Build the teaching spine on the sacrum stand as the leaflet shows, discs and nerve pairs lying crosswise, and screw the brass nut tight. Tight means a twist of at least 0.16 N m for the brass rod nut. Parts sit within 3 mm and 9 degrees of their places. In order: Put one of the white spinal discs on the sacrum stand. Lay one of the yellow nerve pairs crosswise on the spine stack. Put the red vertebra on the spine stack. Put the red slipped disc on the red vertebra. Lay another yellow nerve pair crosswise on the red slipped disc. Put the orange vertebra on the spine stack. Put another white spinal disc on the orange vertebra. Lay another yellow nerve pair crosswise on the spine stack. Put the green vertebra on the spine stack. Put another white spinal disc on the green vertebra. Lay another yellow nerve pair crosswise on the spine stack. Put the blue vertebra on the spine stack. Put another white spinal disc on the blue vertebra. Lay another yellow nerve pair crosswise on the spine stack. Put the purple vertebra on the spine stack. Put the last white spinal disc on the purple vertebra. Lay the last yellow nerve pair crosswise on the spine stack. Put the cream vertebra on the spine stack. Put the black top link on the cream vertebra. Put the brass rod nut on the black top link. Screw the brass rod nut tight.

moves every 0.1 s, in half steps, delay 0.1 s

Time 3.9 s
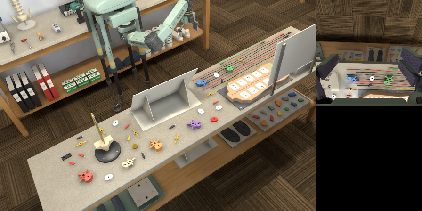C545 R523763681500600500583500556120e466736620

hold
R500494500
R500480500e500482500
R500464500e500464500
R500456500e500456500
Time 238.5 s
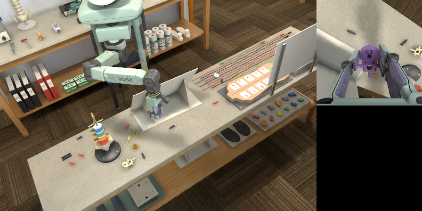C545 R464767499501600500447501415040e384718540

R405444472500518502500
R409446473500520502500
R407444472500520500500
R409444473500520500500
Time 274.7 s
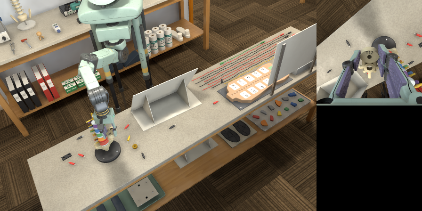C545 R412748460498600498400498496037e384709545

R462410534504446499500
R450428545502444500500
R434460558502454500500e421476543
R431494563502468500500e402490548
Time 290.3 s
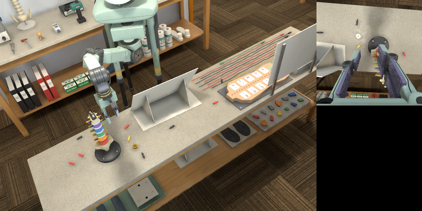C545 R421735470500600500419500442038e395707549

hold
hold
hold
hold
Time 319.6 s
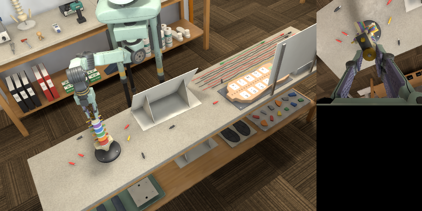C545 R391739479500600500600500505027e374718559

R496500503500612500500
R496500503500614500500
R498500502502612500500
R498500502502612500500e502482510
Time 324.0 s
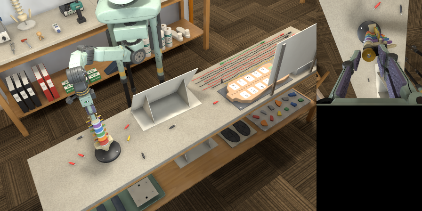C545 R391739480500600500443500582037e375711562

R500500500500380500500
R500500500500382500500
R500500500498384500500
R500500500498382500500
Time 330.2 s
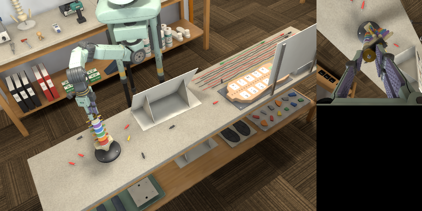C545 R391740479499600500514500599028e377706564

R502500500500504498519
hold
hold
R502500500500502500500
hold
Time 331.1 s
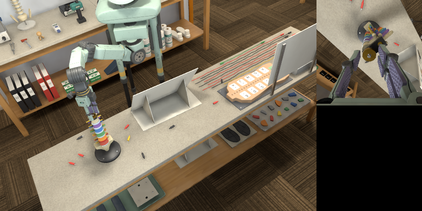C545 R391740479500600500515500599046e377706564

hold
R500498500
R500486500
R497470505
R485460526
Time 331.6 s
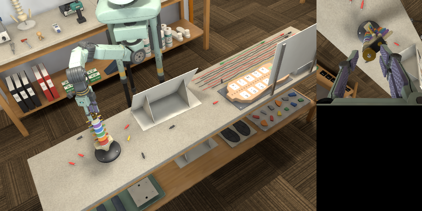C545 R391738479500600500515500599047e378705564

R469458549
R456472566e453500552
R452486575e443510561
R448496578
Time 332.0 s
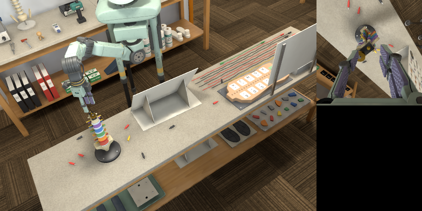C545 R385731491500600499515501599047e370703576

R449496580e451510569
R454496575e452530555
R457498568e454540544
R467498549e470526533
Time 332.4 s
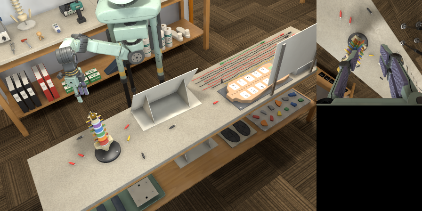C545 R374730507500600499515501599047e359708589

R481498528
R492500512
R498502502
hold
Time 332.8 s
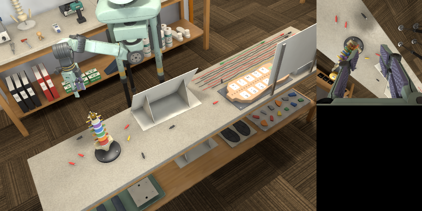C545 R371729513500600500515500599047e357710592

hold
hold
hold
hold
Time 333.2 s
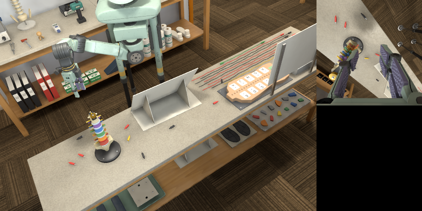C545 R371729513500600500515500599047e357710592

hold
hold
hold
hold
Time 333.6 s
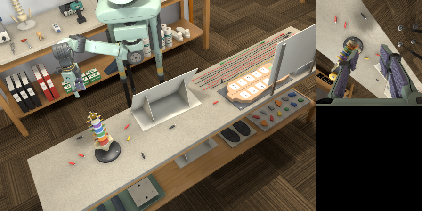C545 R371729513500600500515500599047e357710592

done
